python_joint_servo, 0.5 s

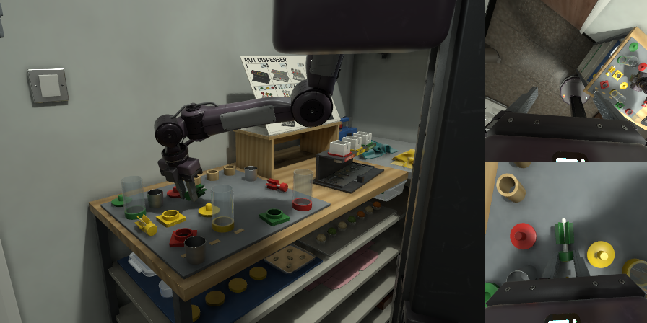R joints 9 14 -14 77 -23 -89 136, 470 -268 46, -5 -29 -96, -98 19 0, 27. L joints 128 34 -119 91 -84 30 141, 521 203 457, 0 0 -100, 0 -100 0, 110. Torso joints 939. Base. Camera 27 487 411, 33 -90 -30, -94 -34 -1
right.servo_j([0.163, 0.250, -0.250, 1.352, -0.405, -1.558, 2.367])
right.gripper.move(0.027)
left.servo_j([2.226, 0.596, -2.072, 1.594, -1.462, 0.524, 2.461])
left.gripper.move(0.110)
torso.move(0.939)
base.move(0.000, 0.000, 0.000)

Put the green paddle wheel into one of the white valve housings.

right.servo_j([-0.203, 0.289, 0.136, 1.770, -0.771, -1.550, 2.224])
right.gripper.move(0.016)
left.servo_j([2.224, 0.595, -2.073, 1.591, -1.460, 0.523, 2.460])
